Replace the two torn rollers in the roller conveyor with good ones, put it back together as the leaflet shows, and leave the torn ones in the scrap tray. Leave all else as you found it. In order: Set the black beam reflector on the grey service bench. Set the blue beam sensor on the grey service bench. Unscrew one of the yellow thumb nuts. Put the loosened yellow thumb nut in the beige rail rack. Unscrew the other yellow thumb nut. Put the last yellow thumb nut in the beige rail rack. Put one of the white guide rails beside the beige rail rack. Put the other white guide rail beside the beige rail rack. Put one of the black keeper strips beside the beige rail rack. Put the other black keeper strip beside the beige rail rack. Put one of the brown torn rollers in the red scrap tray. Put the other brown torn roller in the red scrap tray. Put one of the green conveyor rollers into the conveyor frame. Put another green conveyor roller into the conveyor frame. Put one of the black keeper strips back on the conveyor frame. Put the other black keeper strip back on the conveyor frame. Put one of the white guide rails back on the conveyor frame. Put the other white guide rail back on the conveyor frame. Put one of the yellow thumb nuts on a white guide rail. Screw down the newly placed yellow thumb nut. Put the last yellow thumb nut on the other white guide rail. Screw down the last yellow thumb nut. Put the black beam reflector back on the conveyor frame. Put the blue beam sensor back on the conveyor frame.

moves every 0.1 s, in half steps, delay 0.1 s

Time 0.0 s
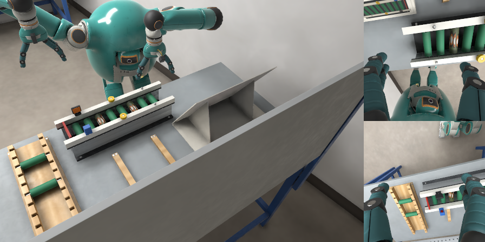C549 R375671478500600501592499539126t500425646i512574647m488574647e326636529 L482687484500600499408499460126t500575645i512426647m488426647e540649528

hold
B500499501
B501495502
B503490504
B504485507
B505480509
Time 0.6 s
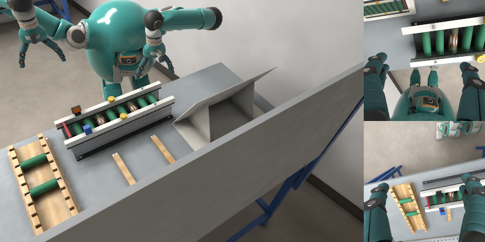C549 R374671477500600500592500540126t500425646i512574647m488574647e325636527 L481687483500600499408499460126t500575645i512426647m488426647e538649527

B507476511
B508473513
B508470514
B509467515
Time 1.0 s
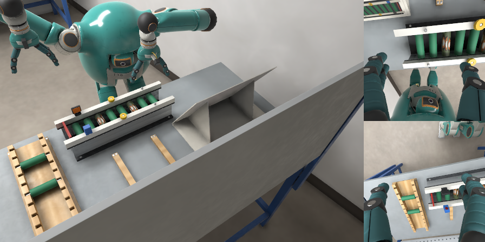C549 R370671468500600500590500543126t500425646i512574647m488574647e318636517 L476687478500600499410499457126t500575645i512426647m488426647e532649524

B510465516
B510464517
B510464517
B510464517
